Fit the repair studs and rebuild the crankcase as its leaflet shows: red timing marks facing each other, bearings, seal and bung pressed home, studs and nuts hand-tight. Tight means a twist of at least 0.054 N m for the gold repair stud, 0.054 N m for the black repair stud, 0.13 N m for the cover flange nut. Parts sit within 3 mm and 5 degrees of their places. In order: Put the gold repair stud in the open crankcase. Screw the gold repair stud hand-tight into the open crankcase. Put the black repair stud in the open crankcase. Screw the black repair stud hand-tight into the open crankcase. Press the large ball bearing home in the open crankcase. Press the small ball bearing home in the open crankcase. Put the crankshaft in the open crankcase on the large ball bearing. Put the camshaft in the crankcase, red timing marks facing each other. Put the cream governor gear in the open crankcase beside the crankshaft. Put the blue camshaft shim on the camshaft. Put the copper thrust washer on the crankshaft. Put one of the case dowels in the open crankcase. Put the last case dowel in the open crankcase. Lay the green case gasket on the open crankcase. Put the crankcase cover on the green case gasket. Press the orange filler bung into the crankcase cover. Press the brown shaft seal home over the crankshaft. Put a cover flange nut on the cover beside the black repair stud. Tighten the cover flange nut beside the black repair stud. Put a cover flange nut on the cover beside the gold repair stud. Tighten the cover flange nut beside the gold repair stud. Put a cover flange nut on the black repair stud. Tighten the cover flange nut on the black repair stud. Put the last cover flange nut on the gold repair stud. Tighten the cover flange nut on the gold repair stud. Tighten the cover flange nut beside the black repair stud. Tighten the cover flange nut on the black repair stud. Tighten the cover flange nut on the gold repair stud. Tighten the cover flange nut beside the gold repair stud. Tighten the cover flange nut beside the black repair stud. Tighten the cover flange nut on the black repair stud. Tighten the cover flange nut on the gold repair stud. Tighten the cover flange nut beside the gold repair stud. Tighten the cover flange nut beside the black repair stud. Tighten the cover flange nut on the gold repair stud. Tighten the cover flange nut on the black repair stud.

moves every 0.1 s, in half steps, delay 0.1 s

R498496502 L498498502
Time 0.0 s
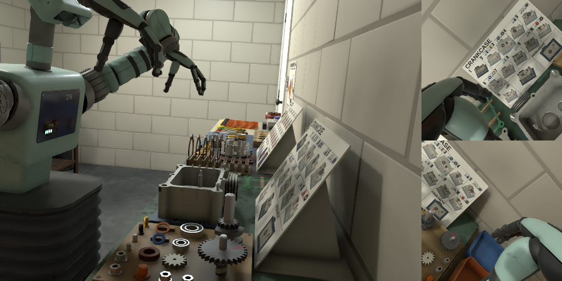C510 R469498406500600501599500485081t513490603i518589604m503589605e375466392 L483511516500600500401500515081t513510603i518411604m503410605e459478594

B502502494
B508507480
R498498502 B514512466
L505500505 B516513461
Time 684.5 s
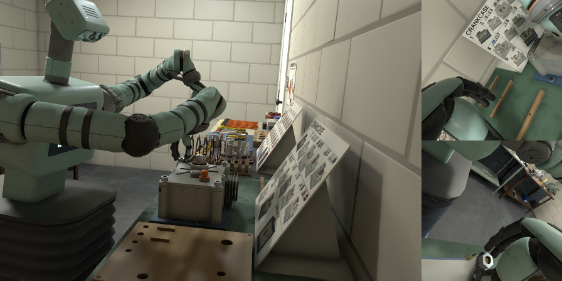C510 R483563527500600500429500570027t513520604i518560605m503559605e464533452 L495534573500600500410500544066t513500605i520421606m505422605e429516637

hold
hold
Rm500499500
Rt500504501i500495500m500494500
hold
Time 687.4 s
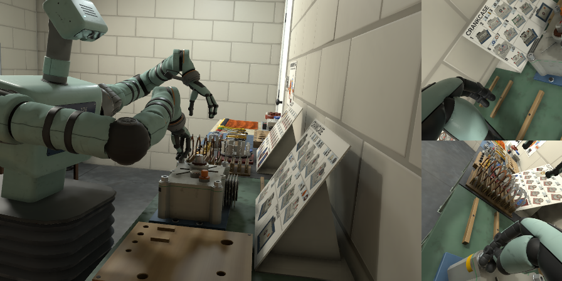C510 R481563526499600500554500584000t512555593i517534599m504534599e462533435 L494534572500600500410500544066t513500605i520421606m505422605e429516637

Ri500497499
Rt504500500i500496498
hold
hold
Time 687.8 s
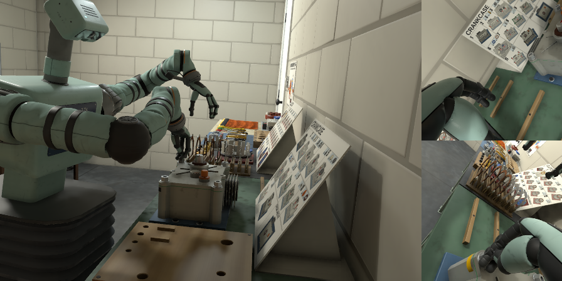C510 R481563526499600500550500587000t511555594i516532599m504534599e462533434 L495534573500600500410500544066t513500605i520421606m505422605e429516637

Rt504499501i500498499
hold
hold
hold
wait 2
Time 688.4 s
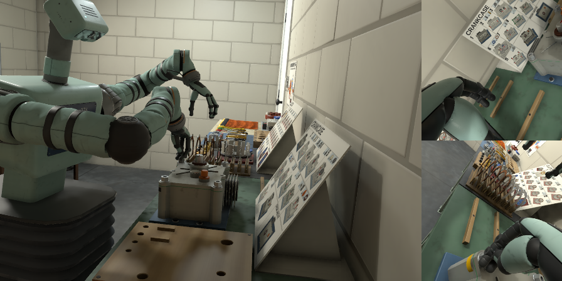C510 R481563526499600500550500587000t511555594i517532599m504534599e462533434 L495534573500600500410500544066t513500605i520421606m505422605e429516637

Rt503500501
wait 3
Rm500501503
hold
Rm500501502
Ri500497499m500501502
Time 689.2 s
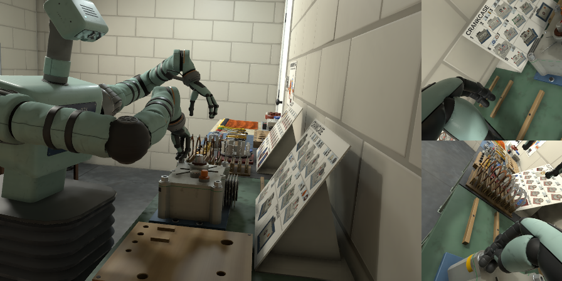C510 R481563526499600500550500587000t511556594i517532599m504533599e462533434 L495534573500600500410500544066t513500605i520421606m505422605e429516637

hold
hold
hold
R496502502
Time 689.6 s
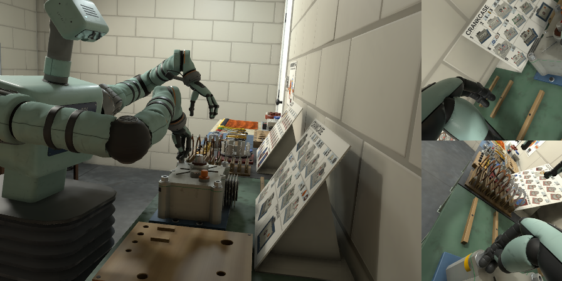C510 R482562526500600500550500587000t511556594i516532599m504533599e462532434 L495534572500600500410500544066t513500605i520421606m505422605e429516637

hold
hold
hold
hold
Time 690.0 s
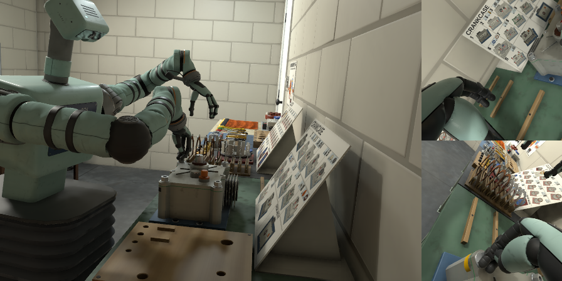C510 R482562526500600500550500587000t511556594i516531599m504533599e462532434 L495534573500600500410500544066t513500605i520421606m505422605e429516637

hold
hold
hold
hold
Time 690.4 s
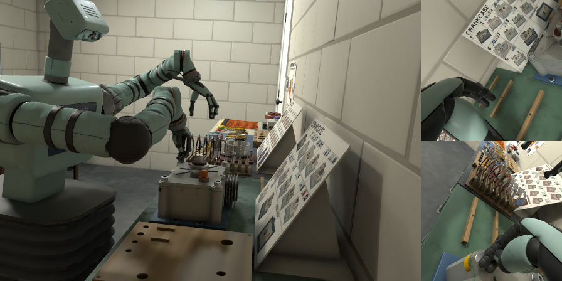C510 R482562526500600500550500587000t511556594i516531599m504533599e462533434 L495534573500600500410500544066t513500605i520421606m505422605e429516637

hold
hold
hold
hold
